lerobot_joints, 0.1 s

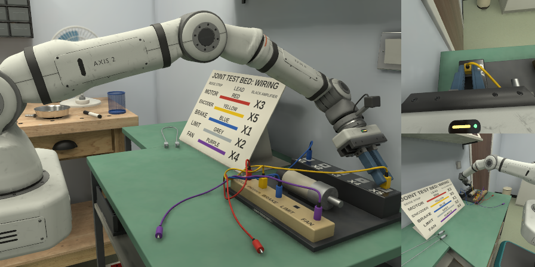R joints 7 69 48 -51 65 105, 793 -247 88, 3 -72 -70, -100 -3 0, 13. Torso joints 543. Base. Camera 124 -710 372, 43 87 -26, 90 -44 1
{"j1.pos": 6.9, "j2.pos": 69.3, "j3.pos": 48.0, "j4.pos": -51.3, "j5.pos": 65.2, "j6.pos": 105.1, "grip.pos": 12, "t1.pos": 543.2, "forward.pos": 0.0, "left.pos": 0.0, "turn_left.pos": 0.0}

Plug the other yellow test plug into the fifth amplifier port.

{"j1.pos": 7.0, "j2.pos": 70.4, "j3.pos": 47.4, "j4.pos": -50.5, "j5.pos": 64.8, "j6.pos": 104.7, "grip.pos": 0, "t1.pos": 542.6, "forward.pos": 0.1, "left.pos": 0.0, "turn_left.pos": 0.0}
